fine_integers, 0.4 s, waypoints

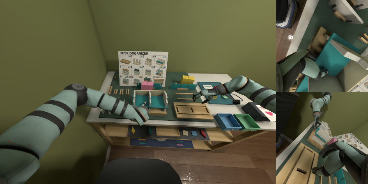R 490 -373 936, 0 15 -99, 26 95 14, 40, tips 12 12 104, 18 65 106, 3 66 105. L 500 -38 891, 96 -26 -8, 10 6 99, 1, tips 13 -31 104, 17 -44 105, 3 -45 105. Base. Camera 120 1 1412, 68 3 -74, 4 -100 0
49027,-37330,93620,-4122,-30867,-2257,4046,1247,1249,10446,1803,6544,10553,348,6566,10519,50047,-3830,89066,13321,11090,9174,102,1250,-3107,10381,1715,-4392,10487,336,-4545,10467,0,0,0

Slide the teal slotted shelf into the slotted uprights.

49015,-37333,93627,-4123,-30868,-2258,4042,1298,1182,10440,1884,6592,10560,351,6572,10516,50383,-3909,88983,13314,11093,9172,0,1424,-4657,9777,1657,-3294,9991,408,-3852,10159,-1,-1,0
